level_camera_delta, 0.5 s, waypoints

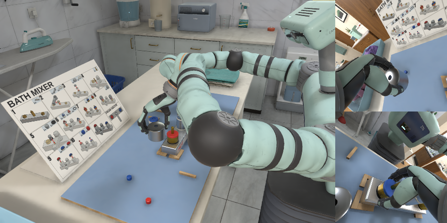R 76 515 894, 0 100 -1, 69 -1 -73, 51, tips 13 8 104, 20 71 106, 6 71 105. L -45 403 610, 0 100 0, 97 0 25, 43, tips 13 -12 104, 20 -66 105, 5 -69 105. Base. Camera 587, -1 50 87, 100 3 0

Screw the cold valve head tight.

R498498498501388501499t500500500i500500500m500500500 L500500500499501500486t500484497i499507499m500509498 B500500501
